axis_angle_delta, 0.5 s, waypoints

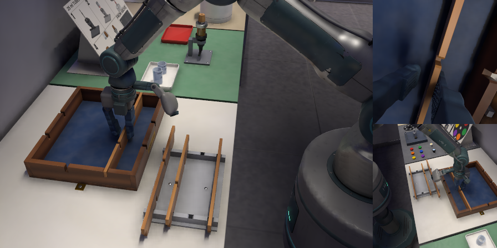R 659 -101 887, 0 0 -100, -99 -15 0, 25. Camera 242 648 1597, 23 -74 -63, -95 -31 1

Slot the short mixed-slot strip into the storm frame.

position: 0.0 0.0 1.4; rotation: -1.00 -0.04 0.00 0.3; gripper: 2.6
